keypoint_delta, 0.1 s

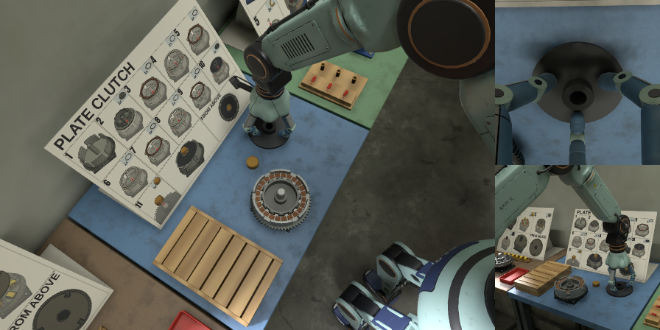R 14 724 426, -1 100 0, 88 1 47, 51, tips 0 -34 147, 29 16 146, -29 17 146. Base. Camera 747, -5 91 41, 100 6 0

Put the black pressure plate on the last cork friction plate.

R500501500507500504493500497t500505500i496498501m503498501
